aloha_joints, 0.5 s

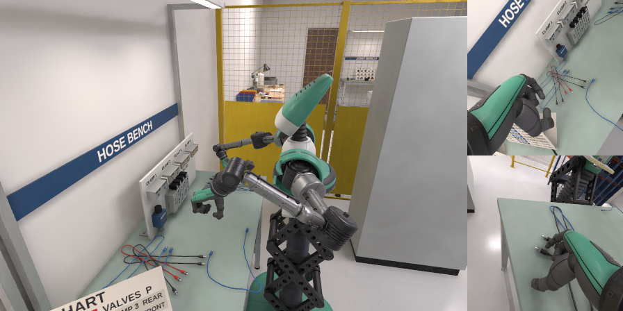R joints 68 45 -82 32 -82 108 33, 410 -475 17, -14 -15 -98, -73 68 0, 50, tips 15 3 124, 15 91 125, 6 43 74, -10 40 66, -22 39 60. L joints 103 115 -68 111 114 -87 -23, 290 482 380, 0 0 -100, -91 42 0, 10, tips 17 -29 107, 18 -65 108, 6 -44 74, -10 -40 66, -21 -39 60. Torso joints 337. Base. Camera 81 1137 886, 18 -90 -40, -98 -20 -1
[1.800, 2.004, -1.190, 1.934, 1.988, -1.524, -0.408, 0.10, 0.017, -0.029, 0.107, 0.018, -0.065, 0.108, 0.006, -0.044, 0.074, -0.010, -0.040, 0.066, -0.021, -0.039, 0.060, 1.180, 0.779, -1.434, 0.563, -1.427, 1.878, 0.584, 0.52, 0.015, 0.003, 0.124, 0.015, 0.091, 0.125, 0.006, 0.043, 0.074, -0.010, 0.040, 0.066, -0.022, 0.039, 0.060, 0.337, 0.000, 0.000, 0.000]

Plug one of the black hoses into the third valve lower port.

[1.800, 2.002, -1.189, 1.935, 1.987, -1.525, -0.406, 0.10, 0.017, -0.029, 0.106, 0.017, -0.065, 0.108, 0.006, -0.044, 0.075, -0.011, -0.040, 0.066, -0.021, -0.040, 0.059, 1.160, 0.772, -1.434, 0.559, -1.425, 1.858, 0.582, 0.26, 0.016, 0.024, 0.122, 0.016, 0.071, 0.123, 0.006, 0.043, 0.072, -0.010, 0.040, 0.064, -0.021, 0.039, 0.058, 0.337, 0.000, 0.000, 0.000]
